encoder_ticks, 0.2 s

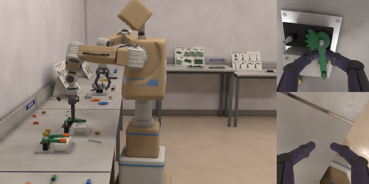R joints 121 59 -121 125 -77 9 -54, 312 -368 162, 0 0 -100, -89 -46 0, 28, tips 0 -23 146, 0 22 146. L joints 97 -2 -118 80 -63 12 -82, 391 74 64, -2 0 -100, 26 -96 0, 7, tips 0 11 146, 0 -12 146. Torso joints 523. Base. Camera -158 1922 602, 10 -98 -20, -99 -10 1
3422,2719,666,3473,1171,2147,1433,28,0,-23,146,0,22,146,3153,2024,702,2959,1336,2182,1120,7,0,11,146,0,-12,146,523,0,0,2048

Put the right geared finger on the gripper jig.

3422,2719,666,3473,1171,2147,1433,29,0,-22,146,0,23,146,3147,2020,698,2956,1338,2173,1122,0,0,-11,134,0,19,127,523,0,0,2048
